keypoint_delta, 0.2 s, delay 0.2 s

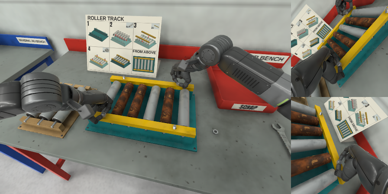R 132 388 457, 0 100 0, -50 0 86, 6, tips 18 31 106, 18 59 108, 7 45 62, -10 43 56, -22 42 51. L -164 390 294, 0 100 -1, -49 -1 -87, 5, tips 18 -33 105, 18 -62 107, 7 -44 71, -10 -40 64, -21 -39 58. Base. Camera 456, -2 71 70, 100 3 0

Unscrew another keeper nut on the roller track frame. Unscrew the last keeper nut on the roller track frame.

R501500500501500496497500503t500499500i500501500m500500500r500500500l501500500 L500500499494500491505500509t499508502i499493501m500500502r500500501l500500500 B500500500
